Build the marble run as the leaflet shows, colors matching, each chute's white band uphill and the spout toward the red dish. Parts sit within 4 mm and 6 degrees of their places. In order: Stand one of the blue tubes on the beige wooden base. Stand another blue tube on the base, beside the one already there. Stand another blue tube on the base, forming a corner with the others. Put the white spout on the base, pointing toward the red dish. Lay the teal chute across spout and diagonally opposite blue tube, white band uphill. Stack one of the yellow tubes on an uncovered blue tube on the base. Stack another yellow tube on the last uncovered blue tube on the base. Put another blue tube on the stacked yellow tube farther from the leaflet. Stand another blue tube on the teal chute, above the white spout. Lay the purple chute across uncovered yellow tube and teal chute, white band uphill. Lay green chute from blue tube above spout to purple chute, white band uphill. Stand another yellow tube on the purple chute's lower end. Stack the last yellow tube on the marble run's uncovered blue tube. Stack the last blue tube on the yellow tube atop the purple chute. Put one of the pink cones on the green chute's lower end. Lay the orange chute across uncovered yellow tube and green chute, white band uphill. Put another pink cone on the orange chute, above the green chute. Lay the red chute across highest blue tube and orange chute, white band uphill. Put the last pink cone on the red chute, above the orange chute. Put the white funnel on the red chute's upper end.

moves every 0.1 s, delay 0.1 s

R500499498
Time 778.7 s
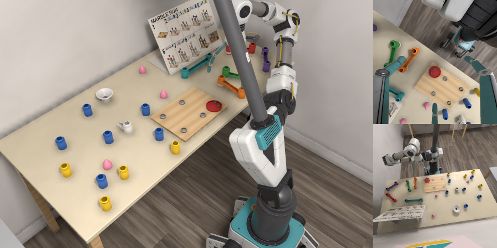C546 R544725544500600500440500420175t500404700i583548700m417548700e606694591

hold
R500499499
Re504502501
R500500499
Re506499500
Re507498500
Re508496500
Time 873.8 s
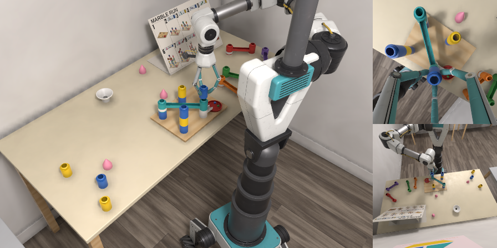C546 R515741532500600500564500577030t500477699i519510698m482510698e592648569

R502506497
R502509497
R501510498
R500510498
R500509499
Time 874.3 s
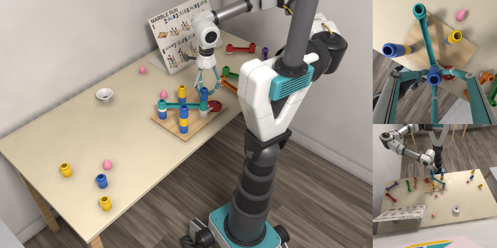C546 R515743531500600500564500577030t500477699i519510698m482510698e592650569

R500507499
R499505499
R499503498
hold
hold
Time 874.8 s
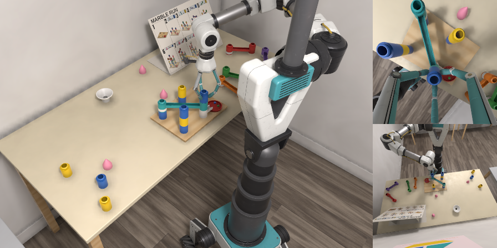C546 R515747531500600500564500577030t500477699i519510698m482510698e592652569

hold
R500499499t500508498i491494497m508494497
Rt500499500i500500501m500500501
R500498499i501500500m499500500
R500497499t500499500i501501500m499501500
R499496499t500499500i502501499m498501499
R499492499t500498500i502501500m498501500
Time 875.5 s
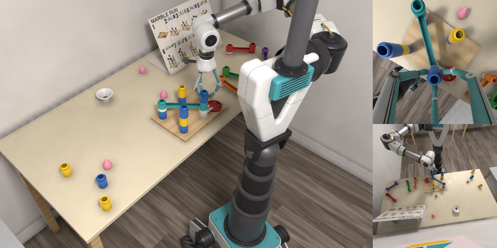C546 R516747531500600500564500577035t500474699i520511699m480511699e592652569

R499479498t500491500i508505500m491505500e504486500
R502466501t500498501i503502501m497502501
R512462513500504500500m498501501
R524469527500508500500
R535484540500512500500t500501500i499500500
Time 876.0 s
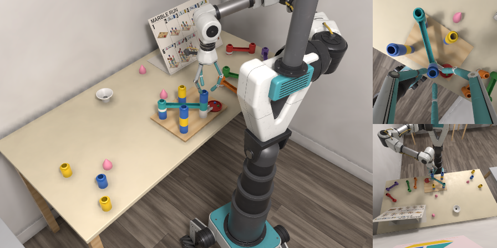C546 R517737534500600500566500575044t500471700i525514699m475514700e595646569

R540496547500513500500
R543505550500513499500
R543508550500513499500e556504494
R543509550500513499500
R543509550501514500500
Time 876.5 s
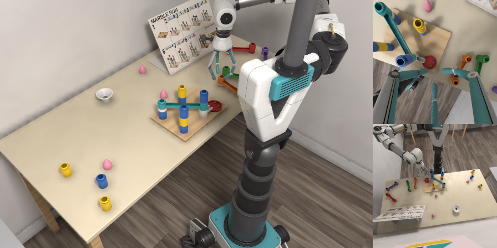C546 R532736552500600500577500564044t500472700i524514699m475514700e618646569

R543509551501514500500
R543509550501513500500
R543509550500513500500
R542509550500513499500e532505488
R543509550500513499500
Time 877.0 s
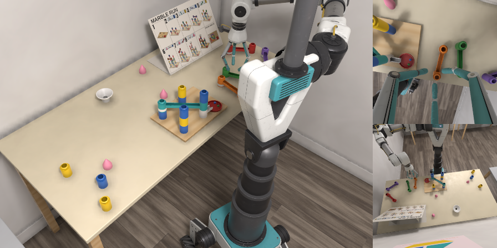C546 R550740573500600500588501547044t500472700i524514699m475514700e637649564

R542509550501513499500
R543510550501513500500
R543509551501514500500
R543509551501513500500
R543509551501513500500
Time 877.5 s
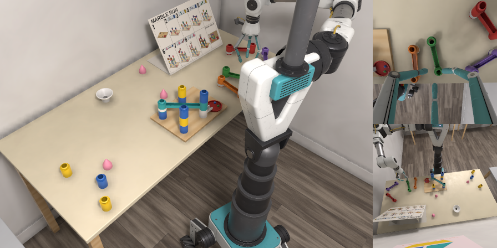C546 R568745595500600499596500530044t500472700i524514699m475514700e647652559

R543509551501513500500e506504497
R544509550501514499500
R543508550501514499500
R543508550501513499500
R543509550501513500500
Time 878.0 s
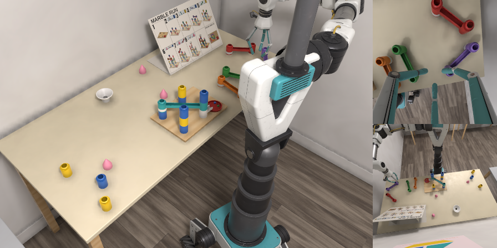C546 R587749617500600499599500510044t500472700i524514699m475514700e650654558

R542511549501513500500
R536515541501511500500
R527517531502508500500
R515517517
R507514507
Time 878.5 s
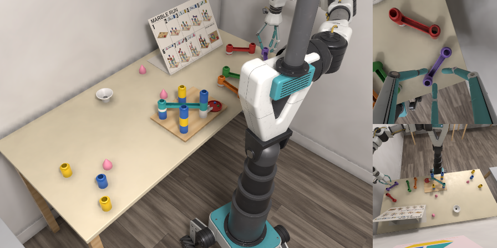C546 R603755637500600499600500493044t500472700i524514699m475514700e645658561

R502509501
hold
hold
hold
hold
hold
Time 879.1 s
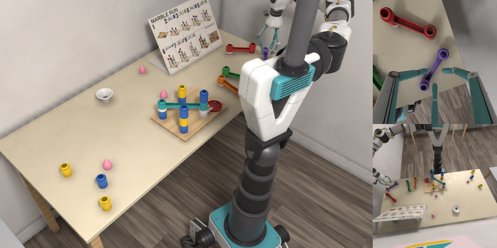C546 R605759639500600500600500492044t500472700i524514699m475514700e644661561

hold
R499497498
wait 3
R499506497
R499516497
R499529497
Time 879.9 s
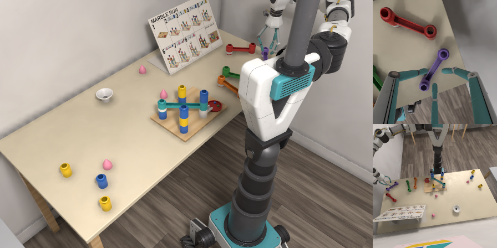C546 R604760639500600501600500492044t500472700i524514699m475514700e644661561

R500536498
R500533498
R500525498t500503500i498499500m503499500
R500514498500500500500t500509500i493496500m508496500
R499507498t500512500i490494500m511494500
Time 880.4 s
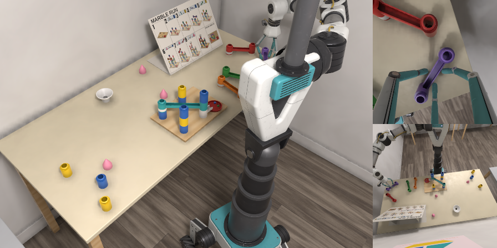C546 R604773638500600500600500492040t500474700i523513699m477513700e640667562

Rt500511500i490494500m510494500
Rt500503498i497498498m503497498
Rt500509496i491492496m509492495
Rt500515493i485488492m516487491
hold
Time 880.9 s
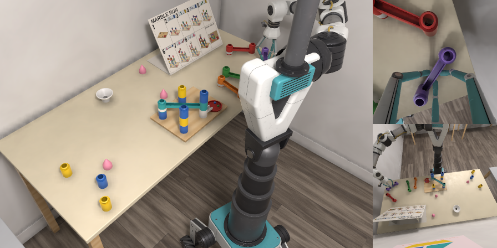C546 R604775638500600500600500492026t500480699i516511699m485511699e639668562

Rt500518494i487487494m513487494
R500492498t500517495i488489495m513488495
R500480498
R494466494500502500500m511488495e506482500
R484453486500504500500i492489496m508487496
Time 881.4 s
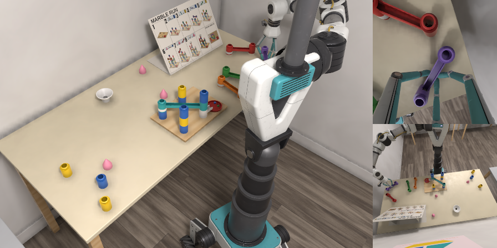C546 R604773638500600500600500492017t500480698i508509696m493510696e640667562

R472451476500506500500
R460458466500507500500
R452469459500508500500
R447478456500508501500i493488496m507486495
R445483454500508501500
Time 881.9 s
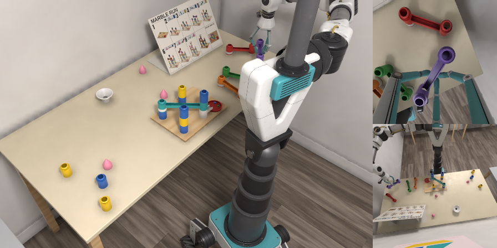C546 R592756629500600501599500484016t500480698i508509696m493509697e645657560

R444486454500508501500
R444487454500508501500e487493506
R444488454500508501500t500518495i494487496m506485495e482493508
R444488453500508501500e479494509
R444488453500508501500e477494509
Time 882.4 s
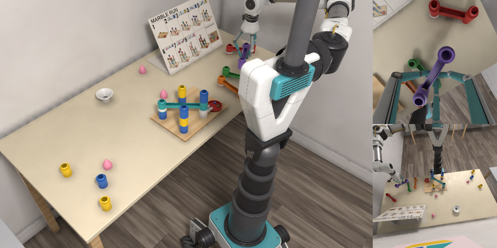C546 R567750609499600502596502471016t500479699i508508696m493509697e642653562

R444489453500508501500
R444488454500508501500i495488497m505485496
R444488453500508501500
R444488453500508501500
R444488453500508501500e460494509
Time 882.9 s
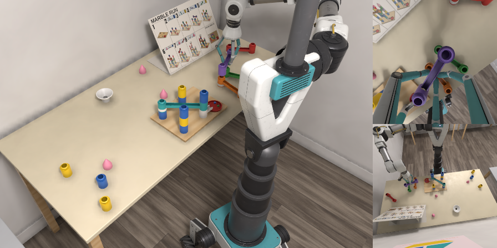C546 R543746590498600503592503460016t500479699i508508697m493508697e630651566

R444488454500508501500i490491495m511490495e456493508
R444488454500508501500e453492506
R444489453500508501500
R444489453500508501500
R444489453500508501500
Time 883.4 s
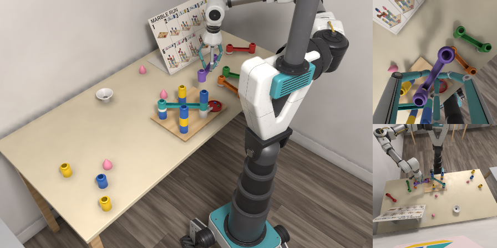C546 R522742573497600503587504451015t500480699i507509696m495509696e610647569

R445488454500508502500
R445488454500508502500e445494495
R445488454500508502500
R444489454500509501500
R447491456500508501500
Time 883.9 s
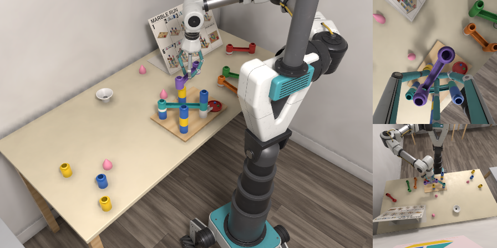C546 R497738552496600504580506440015t500480699i507509696m495509696e587646568

R453499460500507501500
R465508470
R480516482
R491517493
R498514497
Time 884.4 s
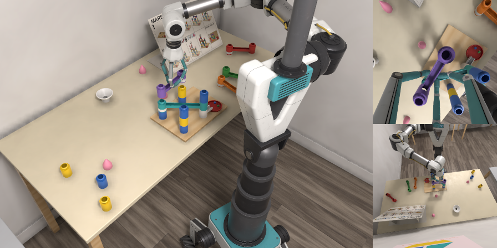C546 R481739540496600504575506434015t500480699i507509696m495509696e567647563

R500508499
hold
hold
R500499499501501500500
hold
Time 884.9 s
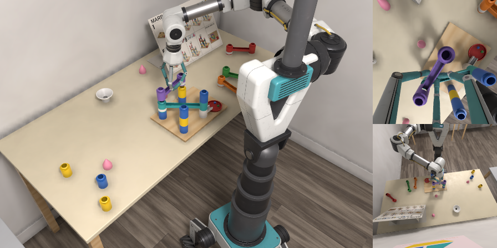C546 R481743539495600504575506434015t500480699i507509696m495509696e567649563

Rm508488495
hold
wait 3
R500500499
hold
hold
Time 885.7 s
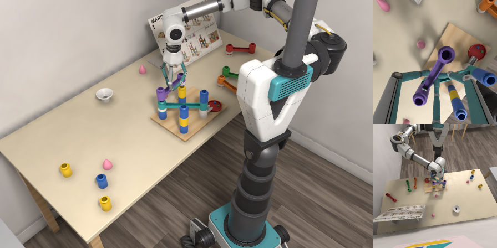C546 R481743539495600505574507434015t500480699i507509696m495509696e566649562

R501503498500500501500
R502506498499501502500
R502509498
R501509499
R500509498
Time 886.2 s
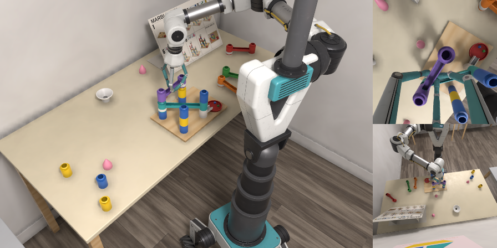C546 R481745540494600504574507433015t500480699i507509696m495509696e568650563

R499508498
R500507498
R500506499
hold
hold
